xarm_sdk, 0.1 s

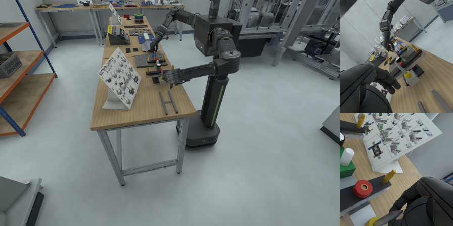R 444 -218 1033, 1 2 -100, 93 37 1, 0, tips 8 31 104, 15 48 105, 6 37 60, -8 34 54, -18 33 48. L 445 355 1070, -1 -34 -94, -1 94 -34, 52, tips 13 -7 105, 20 -71 106, 6 -72 105, -9 -34 55, -18 -33 50. Base. Camera 655 1177 1595, -19 -71 -67, -97 23 2
right.set_servo_cartesian([444.5, -218.0, 1033.3, 179.3, -0.8, 111.8])
right.set_gripper_position(0)
right.move_thumb(8.1, 31.0, 103.8)
right.move_index(14.8, 47.9, 104.8)
right.move_middle(5.7, 36.9, 59.7)
right.move_ring(-8.3, 33.5, 54.4)
right.move_little(-17.9, 33.3, 48.3)
left.set_servo_cartesian([445.5, 354.7, 1070.0, -160.1, -0.4, -179.8])
left.set_gripper_position(548)
left.move_thumb(12.6, -7.0, 104.7)
left.move_index(19.7, -71.4, 105.6)
left.move_middle(5.8, -71.7, 105.4)
left.move_ring(-8.8, -34.2, 55.5)
left.move_little(-17.6, -33.0, 49.8)
base.move(0.0, 0.0, 0.0)

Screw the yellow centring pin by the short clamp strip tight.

right.set_servo_cartesian([444.1, -218.4, 1033.5, 179.3, -0.8, 111.8])
right.move_thumb(14.7, 34.3, 102.4)
right.move_index(13.9, 43.9, 103.4)
right.move_middle(5.7, 36.9, 59.1)
right.move_ring(-8.3, 33.6, 54.5)
right.move_little(-17.7, 33.3, 48.0)
left.set_servo_cartesian([445.3, 354.6, 1070.2, -160.1, -0.4, -179.8])
left.set_gripper_position(550)
left.move_thumb(12.7, -6.6, 104.7)
left.move_index(19.7, -71.6, 105.6)
left.move_middle(5.8, -71.8, 105.4)
left.move_little(-17.4, -33.0, 49.8)
base.move(0.0, 0.1, 0.0)
